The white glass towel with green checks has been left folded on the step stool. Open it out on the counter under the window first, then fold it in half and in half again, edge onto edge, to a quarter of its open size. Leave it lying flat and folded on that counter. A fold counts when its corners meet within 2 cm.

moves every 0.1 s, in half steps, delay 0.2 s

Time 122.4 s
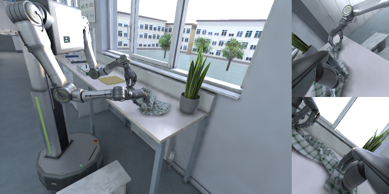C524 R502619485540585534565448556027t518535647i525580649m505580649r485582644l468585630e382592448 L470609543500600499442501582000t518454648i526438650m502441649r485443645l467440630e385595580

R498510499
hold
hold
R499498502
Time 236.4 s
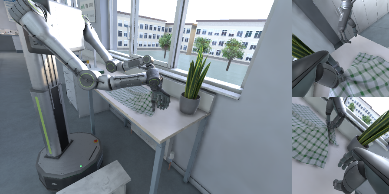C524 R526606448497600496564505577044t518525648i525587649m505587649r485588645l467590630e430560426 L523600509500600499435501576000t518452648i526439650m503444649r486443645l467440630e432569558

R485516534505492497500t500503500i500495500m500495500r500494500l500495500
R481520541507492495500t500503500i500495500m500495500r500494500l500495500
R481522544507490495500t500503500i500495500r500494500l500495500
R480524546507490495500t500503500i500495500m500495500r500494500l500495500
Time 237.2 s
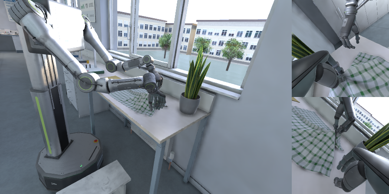C524 R522613460501600501557498582025t518532648i525575649m505576649r485573645l467577630e426565431 L523600509500600499435501576000t518452648i526439650m503444649r486443645l467440630e432569558

R483530527t500504500i500494500m500495500r500494499l501495500
R485530518t500504500i500494500m500495500r500494499l500495500
R487530515t500504500i500494500m500495500l500495500
R489530509t499504500i500495499m500495500l500495500
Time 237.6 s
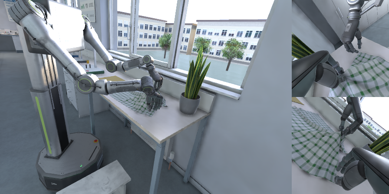C524 R519618466502600504554496584013t518537648i525568650m505569649r485566645l467571630e423569434 L523600509500600499435501576000t518452648i526439650m503444649r486443645l467440630e432569558

R492528506t499505500m500495500l500496500
R495520503t500505500i500498500m500496500
R496512502t500505500
R499504502500500497500t500505500
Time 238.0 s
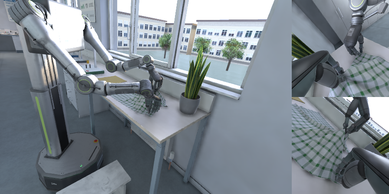C524 R517624468502600504554496584002t518542648i525561649m505563649r485562644l467565630e422570436 L523600509500600499435501576000t518452648i526439650m503444649r486443645l467440630e432569558

Rt500505500
Rt500503499i499498499m500499500
R497498500t502515494i499491496m500496498
Rt502520492i499488495m501494497
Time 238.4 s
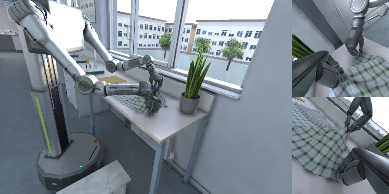C524 R517626468503600504554495584000t518547648i526561650m505561649r485562644l467564630e421571436 L523600509500600499435501576000t518452648i526439650m503444649r486443645l467440630e432569558

Rt501511496i499493497m500497498
Rt501501500i499498499m500501500
R497498500t501500500
R497502500i500498499
R497504500t500501499
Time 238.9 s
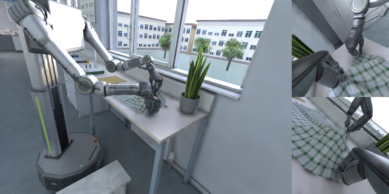C524 R517626468503600504554495584000t517550647i525561649m505559648r485562644l467564630e421571436 L523600509500600499435501576000t518452648i526439650m503444649r486443645l467440630e432569558

hold
hold
hold
R497500503t501502500
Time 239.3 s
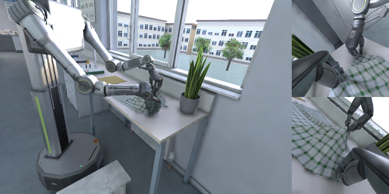C524 R517627467503600504554495584000t517549647i525561649m505560648r485562644l467564630e421571436 L523600509500600499435501576000t518452648i526439650m503444649r486443645l467440630e432569558

R497504503
hold
hold
Rt502516494i499488496m500495498r500495500l500496500
Rt504530486i498480492m501491496
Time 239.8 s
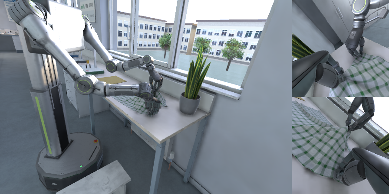C524 R517628468503600504554495584000t517549647i525561649m505560648r485562644l467564630e421571437 L523600509500600499435501576000t518452648i526439650m503444649r486443645l467440630e432569558

R497498500t506537481i497476490m501489495r500496500
Rt506535481i498476489
hold
hold
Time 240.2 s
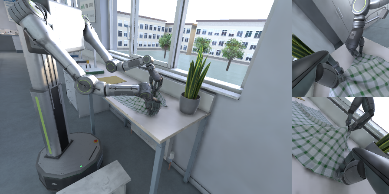C524 R517628468503600504554495584000t516552646i522561650m505558648r485557644l467560630e421571437 L523600509500600499435501576000t518452648i526439650m503444649r486443645l467440630e432569558

R497498500
hold
hold
R497498500
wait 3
R497502500
R497504500
hold
Rt507534482
hold
